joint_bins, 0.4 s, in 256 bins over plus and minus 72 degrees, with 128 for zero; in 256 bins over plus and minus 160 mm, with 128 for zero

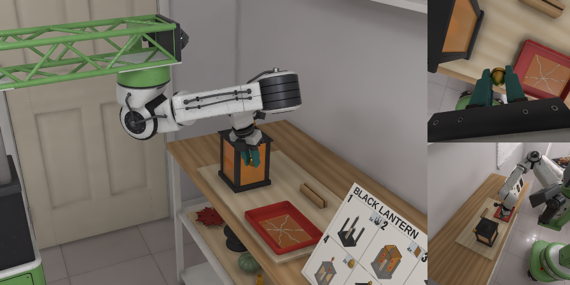R joints 51 108 -106 129 -103 62 53, 699 43 182, 28 3 -96, 47 -87 11, 24. Torso joints 440. Base. Camera -63 -1167 949, 41 80 -44, 89 -46 -1

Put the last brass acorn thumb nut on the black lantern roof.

126 128 148 119 157 145 64 1 127 128 128 128
